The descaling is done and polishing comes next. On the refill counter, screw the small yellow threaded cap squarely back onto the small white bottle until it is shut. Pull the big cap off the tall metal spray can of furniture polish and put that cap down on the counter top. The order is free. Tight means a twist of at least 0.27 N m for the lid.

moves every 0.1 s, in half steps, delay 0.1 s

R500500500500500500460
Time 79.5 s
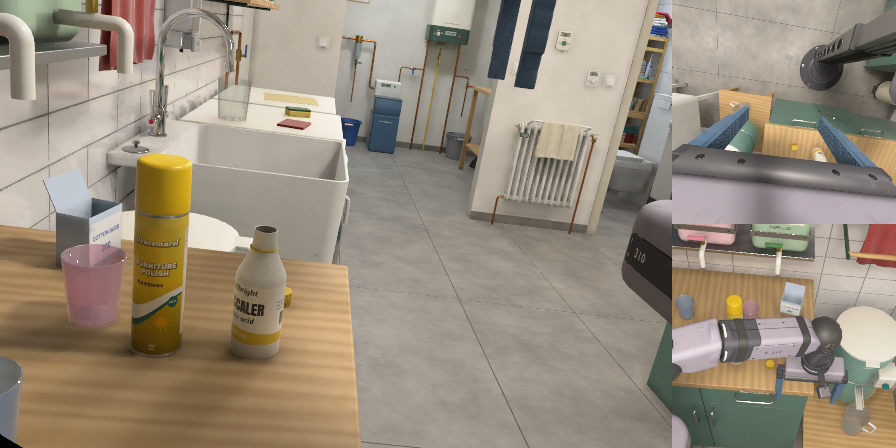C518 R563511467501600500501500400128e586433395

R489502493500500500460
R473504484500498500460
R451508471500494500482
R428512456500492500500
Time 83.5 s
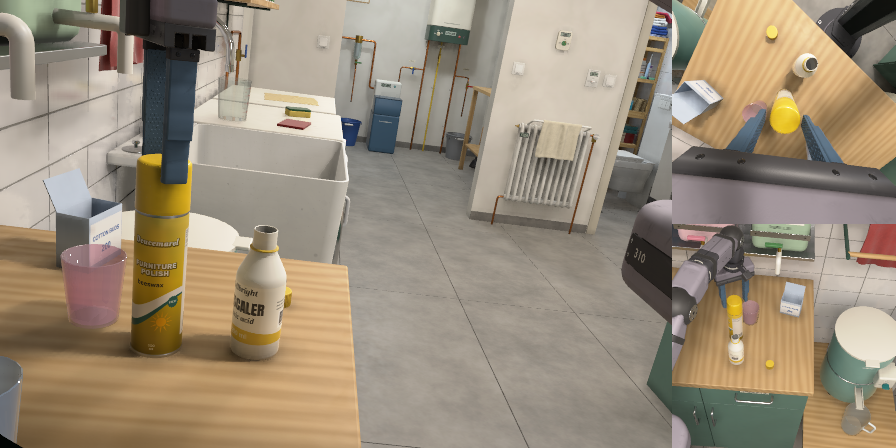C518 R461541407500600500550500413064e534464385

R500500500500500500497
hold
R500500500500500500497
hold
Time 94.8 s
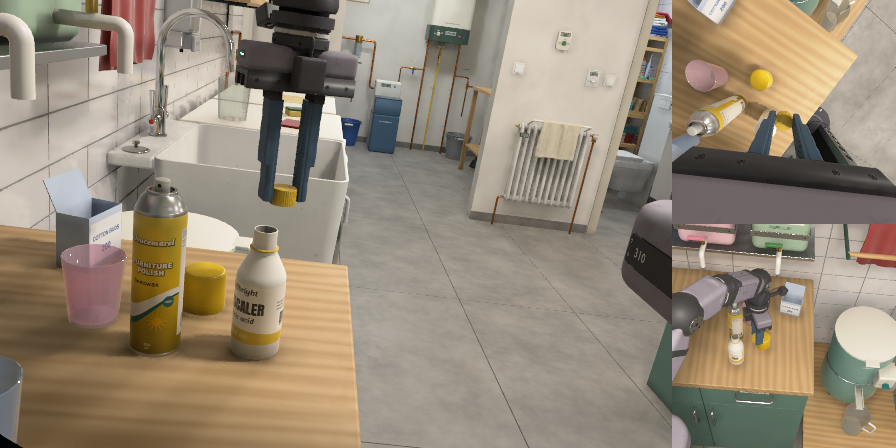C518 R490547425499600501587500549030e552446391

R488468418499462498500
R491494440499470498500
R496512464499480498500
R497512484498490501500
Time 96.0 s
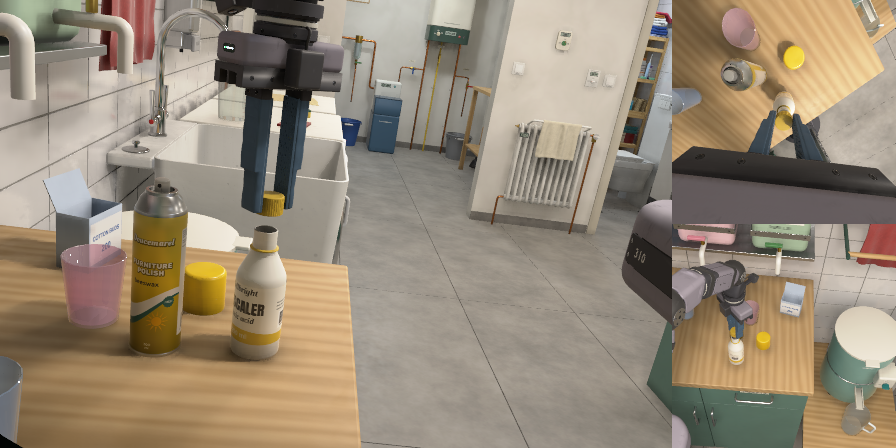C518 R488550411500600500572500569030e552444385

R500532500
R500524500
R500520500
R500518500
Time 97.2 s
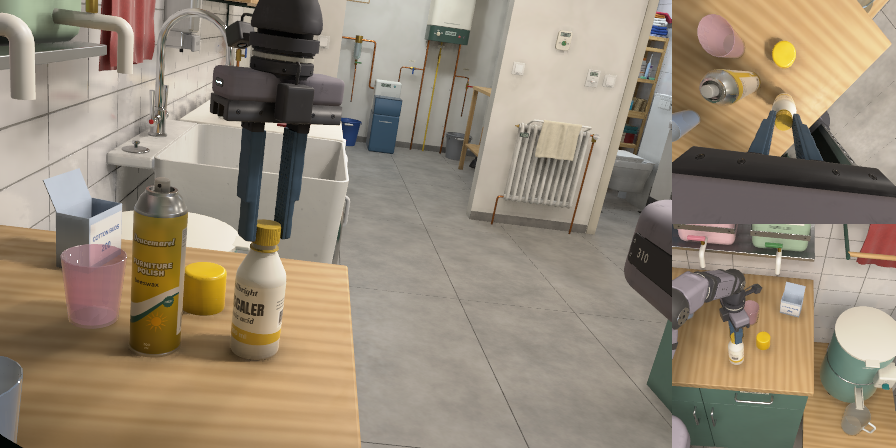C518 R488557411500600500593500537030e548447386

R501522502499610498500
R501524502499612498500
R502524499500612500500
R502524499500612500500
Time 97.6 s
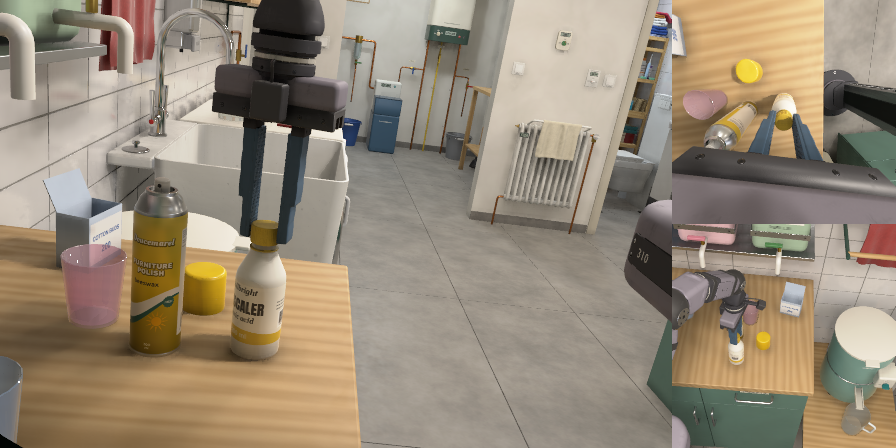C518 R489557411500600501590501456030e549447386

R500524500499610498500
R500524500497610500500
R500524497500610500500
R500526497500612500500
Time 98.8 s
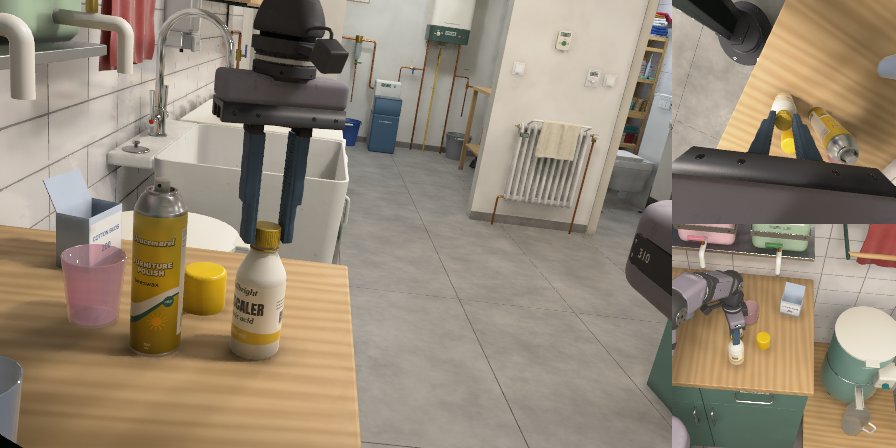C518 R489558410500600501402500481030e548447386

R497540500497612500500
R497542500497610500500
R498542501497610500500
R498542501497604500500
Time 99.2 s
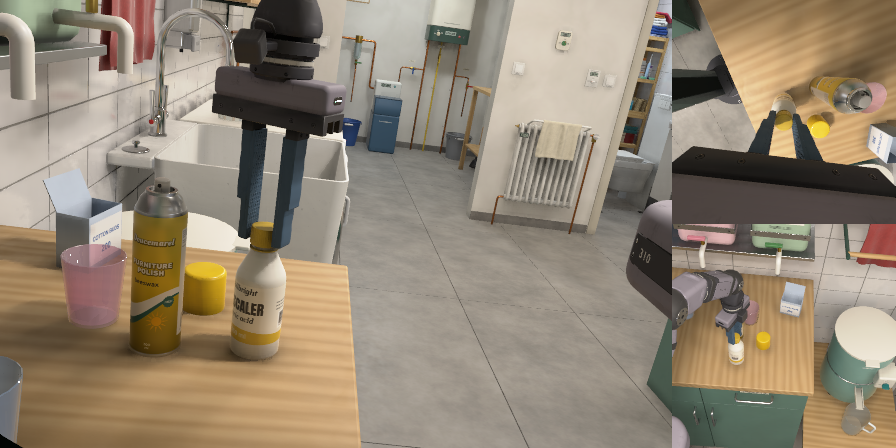C518 R488558410499600501419499559030e548447386

R500542500499566498500
R503542497499526498500
hold
hold
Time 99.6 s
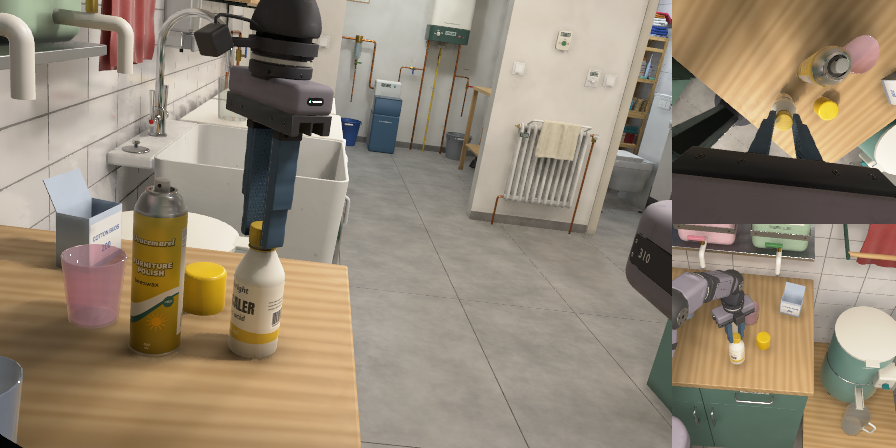C518 R488558410499600501439498579030e548447386

R503522497
R502508496
R502504496
hold
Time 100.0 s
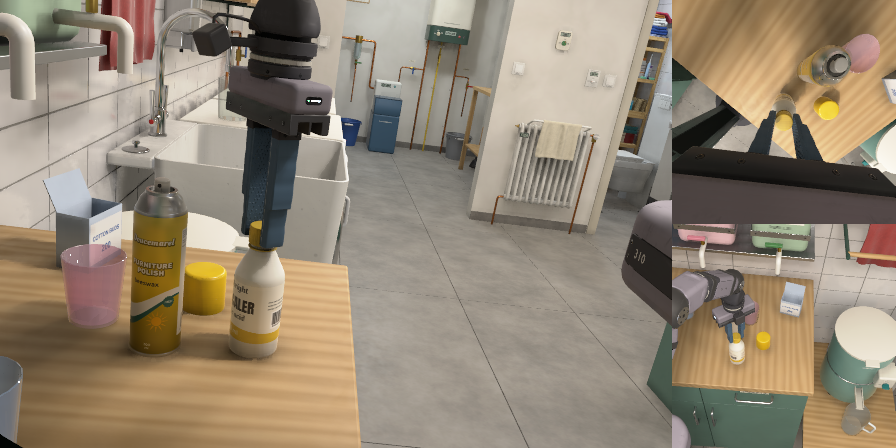C518 R488558410500600501440499580030e548447385

hold
hold
R502504499499500498531
hold
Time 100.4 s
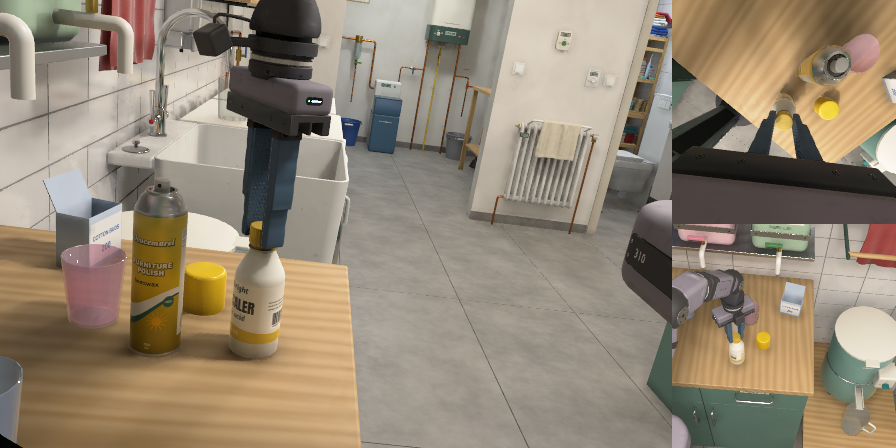C518 R488558410500600501440499580052e548447386

hold
hold
R502498499
R500486500
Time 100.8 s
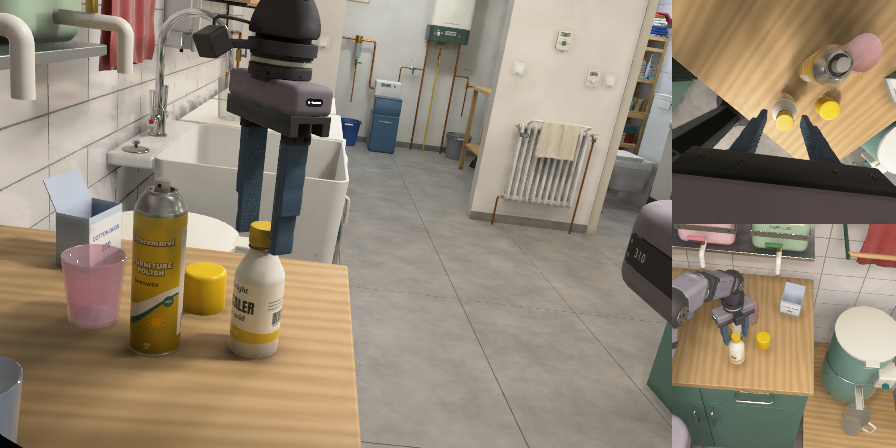C518 R488558410500600501440499580061e548447386

R499470498
R499450498
R500434500
R500428500
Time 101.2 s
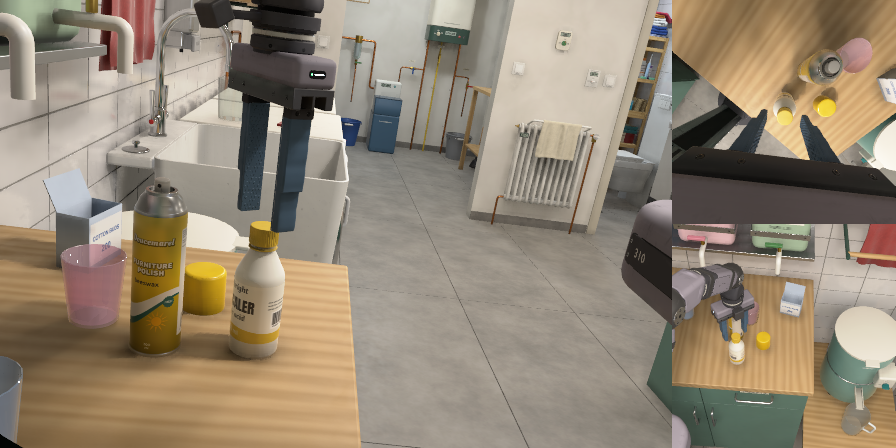C518 R488547410500600501440499580061e552443384

R502434499
R500450500
R500466500
R500484500
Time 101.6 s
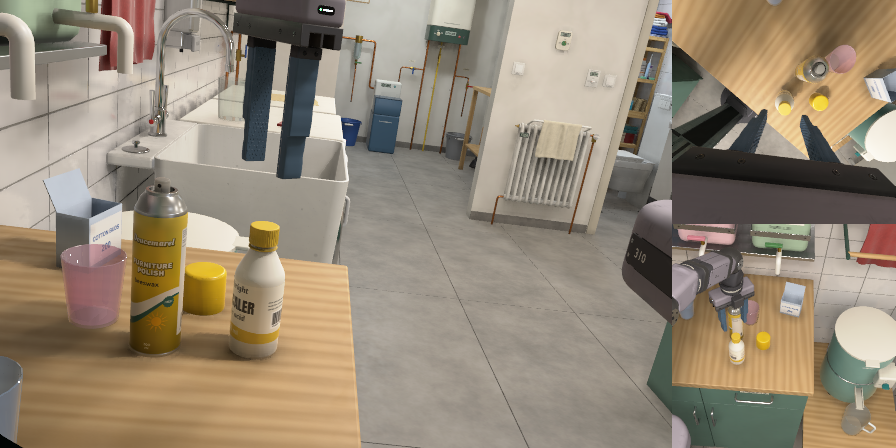C518 R488537410500600501440499580061e555441383

hold
hold
hold
R498500501
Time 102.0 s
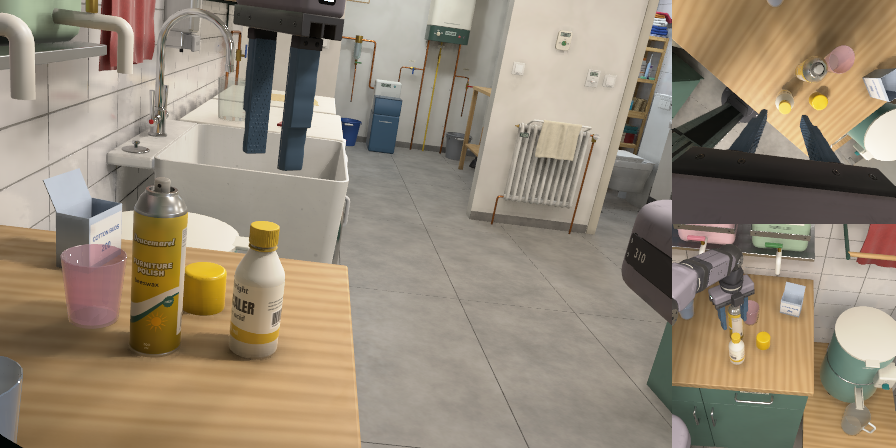C518 R488535410500600501440499580061e555441383

hold
hold
hold
hold
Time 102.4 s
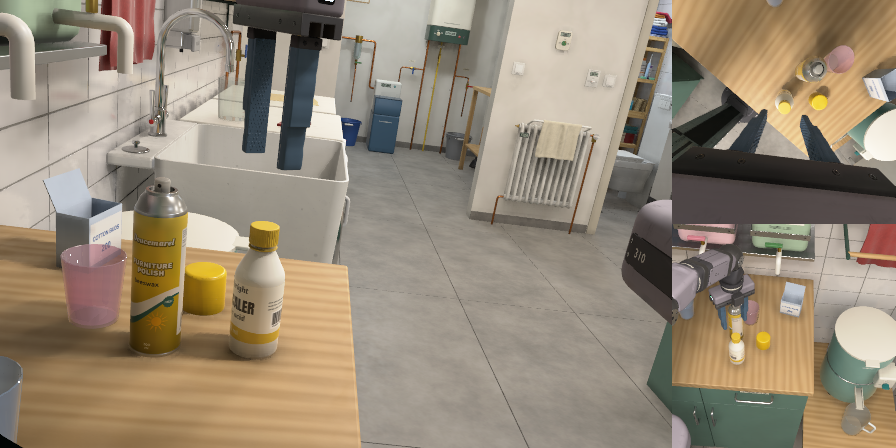C518 R488535410500600501440499580061e555441383

hold
hold
hold
hold
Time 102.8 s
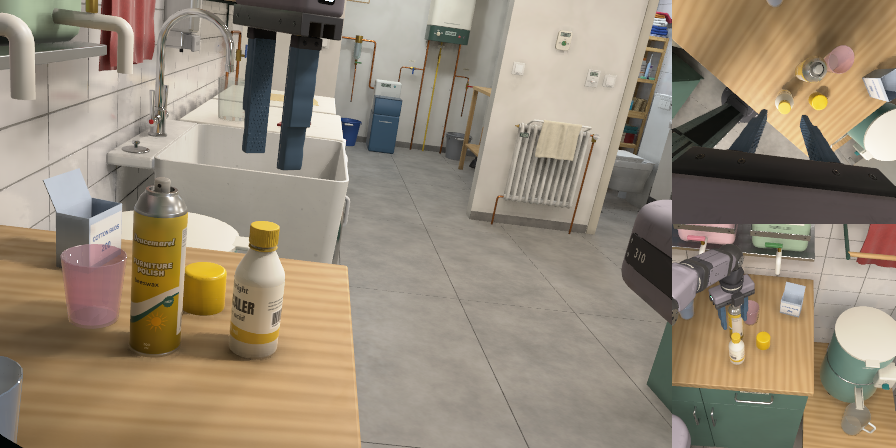C518 R488535410500600501440499580061e555441383

done
